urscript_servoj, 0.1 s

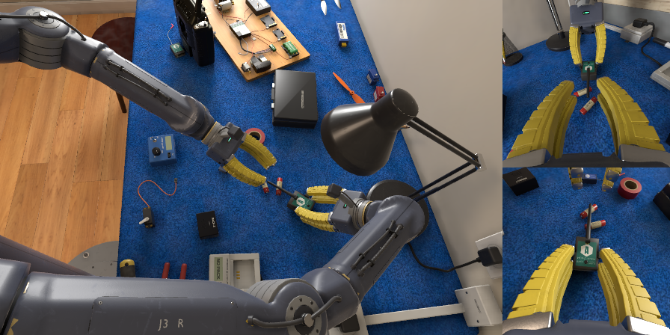R joints 44 49 -50 42 149 -109 100, 566 -485 29, -5 74 -67, 100 7 1, 42. L joints 63 -6 -105 63 130 -5 121, 556 -358 75, 13 -90 -40, -99 -14 0, 37. Camera 215 -515 811, 40 24 -89, 58 -81 5
servoj([0.7760, 0.8562, -0.8664, 0.7408, 2.6002, -1.9093, 1.7393]) # right
rq_move(159) # right
servoj([1.1005, -0.1131, -1.8364, 1.1051, 2.2742, -0.0947, 2.1057]) # left
rq_move(170) # left

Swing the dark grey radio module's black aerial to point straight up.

rq_move(180) # right
servoj([1.0474, -0.1510, -1.7762, 1.0203, 2.2662, -0.1544, 2.0749]) # left
rq_move(190) # left
